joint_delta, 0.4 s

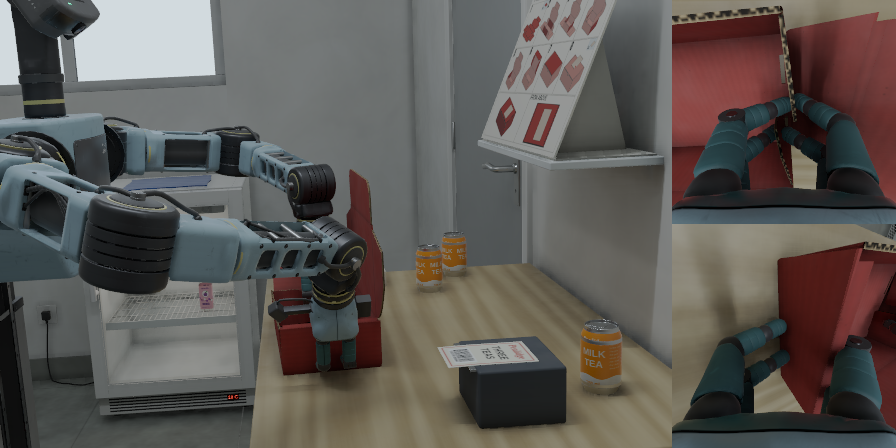R joints 76 52 -91 99 102 -60 -55, 468 -126 21, -2 48 -87, -7 87 48, 10, tips 19 -5 128, 19 21 129, -19 21 129, -19 -1 124. L joints 84 34 -94 101 -97 83 156, 456 103 36, 1 0 -100, 1 100 0, 0, tips 18 16 133, 19 1 124, -19 -10 127, -19 4 123. Torso joints 654. Base. Camera 429 -1242 433, 5 98 -18, 100 -6 -5

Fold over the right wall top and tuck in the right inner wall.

R489493496484504504485490t500500500i500492499m500493499r500498503 L498496499493502499495501t500494498i500512491m500518490r500487493 T499 B500500500
